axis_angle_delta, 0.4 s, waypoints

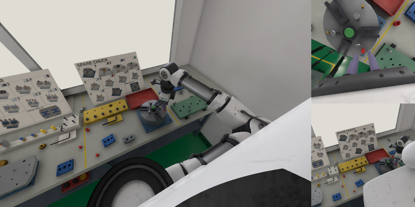R 575 -260 978, 0 0 -100, 68 -73 0, 28. Base. Head -26 49. Camera 240 -34 1447, 60 -29 -75, -44 -90 0

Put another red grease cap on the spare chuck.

position: -0.1 0.1 1.4
base: 0.0 0.0 0.0
